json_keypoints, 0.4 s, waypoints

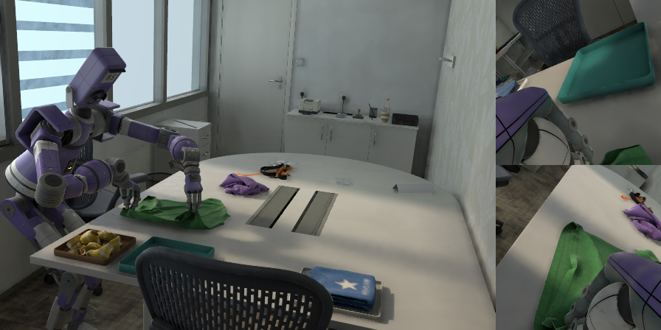R 344 -35 48, -1 -3 -100, 21 98 -3, 0, tips 13 40 126, 21 49 125, 4 52 125, -12 47 122. L 635 -57 92, 4 -6 -100, -54 84 -7, 0, tips 14 -42 125, 24 -48 125, 5 -50 127, -12 -47 122. Base. Camera 1363 -1793 782, -27 93 -26, 95 29 6
{"right": {"points": [344.6, -30.8, 168.3, 341.7, -44.3, 48.6, 346.0, -24.8, 48.0], "thumb": [13.1, 40.0, 125.5], "index": [21.3, 49.3, 125.3], "middle": [4.4, 51.5, 125.5], "ring": [-12.5, 47.3, 121.9]}, "left": {"points": [630.3, -50.2, 212.2, 629.8, -49.1, 91.8, 640.7, -65.8, 93.2], "thumb": [14.4, -41.9, 124.6], "index": [24.0, -48.5, 124.9], "middle": [4.7, -50.1, 127.1], "ring": [-12.5, -46.7, 121.9]}, "base": [0.0, 0.0, 0.000]}

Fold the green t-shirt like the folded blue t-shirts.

{"right": {"points": [343.7, -10.3, 175.3, 340.0, -27.0, 56.1, 344.2, -7.5, 54.9], "thumb": [17.8, 67.6, 113.8], "index": [19.2, 34.9, 119.2], "middle": [4.7, 44.0, 121.9], "ring": [-12.5, 47.4, 121.8]}, "left": {"points": [628.4, -0.8, 234.2, 628.1, -0.6, 113.7, 639.4, -17.0, 115.4], "thumb": [17.5, -66.9, 113.4], "index": [19.7, -37.2, 119.5], "middle": [4.8, -40.1, 121.6], "ring": [-12.5, -47.2, 121.5]}, "base": [0.0, 0.2, 0.000]}
